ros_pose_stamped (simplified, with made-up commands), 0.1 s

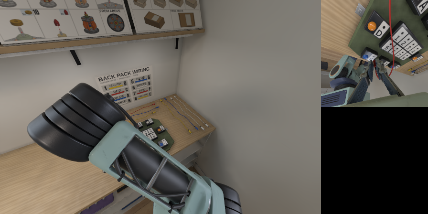R 294 293 96, -8 -52 -85, 99 -14 -1, 11. Head 2 42. Camera 4 138 683, 74 3 -67, 4 -100 0
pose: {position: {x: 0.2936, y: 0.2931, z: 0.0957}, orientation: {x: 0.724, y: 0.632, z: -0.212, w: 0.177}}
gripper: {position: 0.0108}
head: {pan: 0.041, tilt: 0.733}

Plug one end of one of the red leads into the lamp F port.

pose: {position: {x: 0.2930, y: 0.2939, z: 0.0913}, orientation: {x: 0.724, y: 0.633, z: -0.210, w: 0.175}}
gripper: {position: 0.0000}
head: {pan: 0.041, tilt: 0.731}
